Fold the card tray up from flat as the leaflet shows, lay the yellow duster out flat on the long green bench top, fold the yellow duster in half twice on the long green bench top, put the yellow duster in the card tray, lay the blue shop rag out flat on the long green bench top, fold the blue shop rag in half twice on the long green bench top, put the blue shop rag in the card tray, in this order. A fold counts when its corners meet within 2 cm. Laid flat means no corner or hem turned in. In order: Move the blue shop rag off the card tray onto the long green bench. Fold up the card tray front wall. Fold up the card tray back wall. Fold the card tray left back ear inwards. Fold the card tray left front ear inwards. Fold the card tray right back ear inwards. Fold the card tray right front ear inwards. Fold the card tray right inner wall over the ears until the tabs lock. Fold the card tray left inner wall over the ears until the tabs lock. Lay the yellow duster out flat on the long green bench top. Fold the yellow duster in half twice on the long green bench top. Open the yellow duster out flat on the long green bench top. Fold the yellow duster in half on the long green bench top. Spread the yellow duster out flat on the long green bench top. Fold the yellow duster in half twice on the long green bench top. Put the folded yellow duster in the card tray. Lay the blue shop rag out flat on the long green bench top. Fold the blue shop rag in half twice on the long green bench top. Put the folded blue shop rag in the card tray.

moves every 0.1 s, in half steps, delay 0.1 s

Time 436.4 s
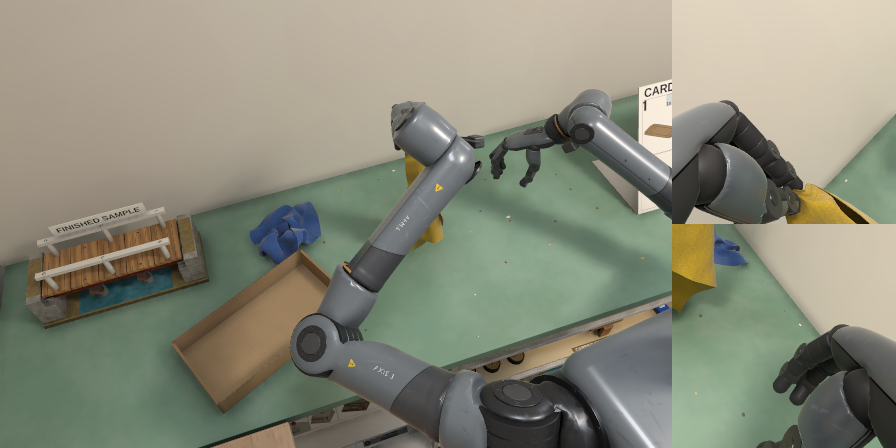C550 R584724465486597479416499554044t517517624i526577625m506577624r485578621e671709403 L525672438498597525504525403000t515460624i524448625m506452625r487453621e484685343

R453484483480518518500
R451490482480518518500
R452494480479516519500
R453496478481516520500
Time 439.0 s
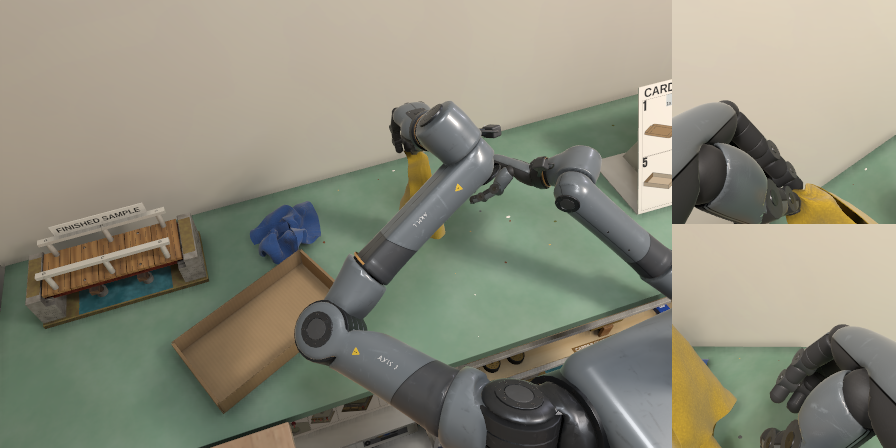C550 R559716447426565480472498596019t517530622i525565624m506568624r485570621e661732382 L525672438493597524528525407000t515460624i524448625m506452625r487453621e486683348

R507496483498526504500 L501500498499482502500
R508496482498526504500m500501500 L503500499500482500500
R506496481498526506500 L500500500500482500500
R501494483500526506500 L500500500500484500500
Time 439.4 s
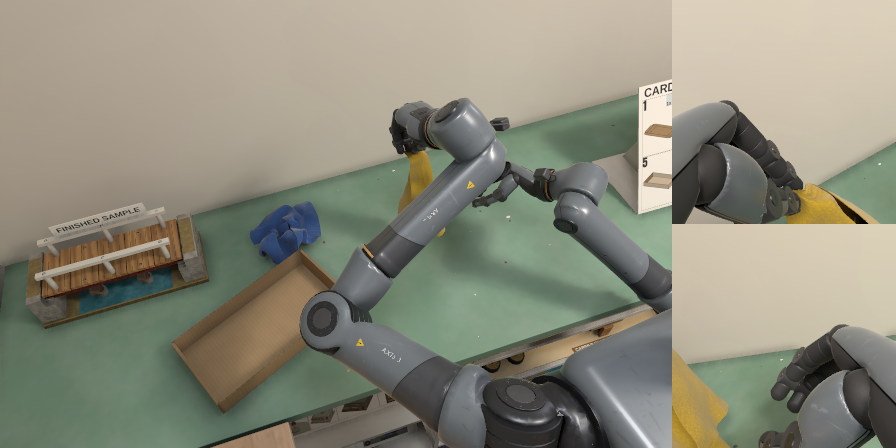C550 R561715444422562494491498600027t517525623i526569624m506569624r485570621e659736374 L525671438489597523540525412000t515460624i524448625m506452625r487453621e488682351

R496496483500526504500 L502498501500484500500
R492496484500524504500 L502500501500482500500
R485496485500524504500 L500500500500482500500
R482498486500526504500e478502486 L502500501500482500500
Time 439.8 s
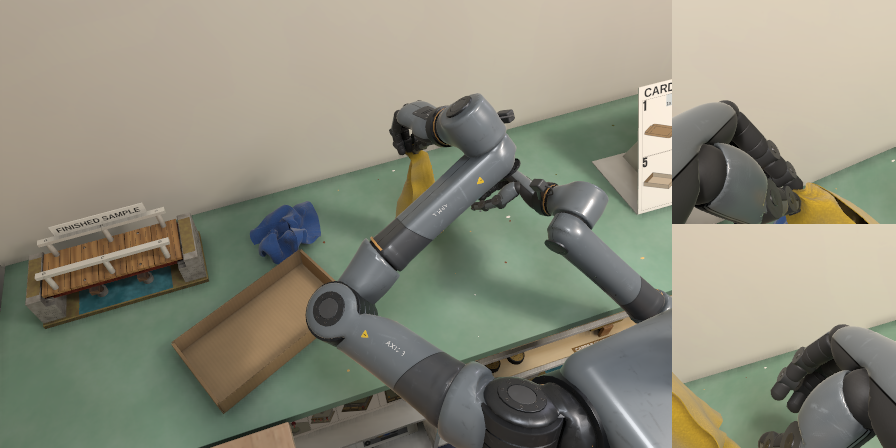C550 R560714441419558509511499599028t517525623i526569624m506569625r485570621e653740367 L525671438486597521552525418000t515460624i524448625m506452625r487453621e490680354

R480498485502526505500e490496502 L502500501499482502500
R483498484502526505500e493494512 L500500500499482502500
R483498484500526504500e488496514 L502500501500484500500
R483496484500522504500 L502498501500484500500e505482509
